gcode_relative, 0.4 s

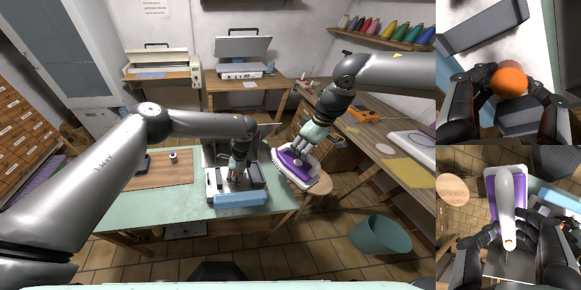R 516 -341 277, 0 0 -100, -51 86 0, 22, tips 0 -21 145, 23 18 146, 0 18 146, -23 18 146. L 524 -95 98, 0 0 -100, 93 -36 0, 53, tips 0 36 144, 23 -26 147, 0 -35 146, -23 -23 146. Base. Camera 140 -5 706, 70 0 -71, -1 -100 0

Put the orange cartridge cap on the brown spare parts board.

T1 G91 G1 X0.0 Y0.0 Z0.0 A0.0 B0.0 C0.0 S6.7
T2 G91 G1 X0.5 Y0.5 Z-0.7 A-0.1 B0.1 C16.9 S38.2
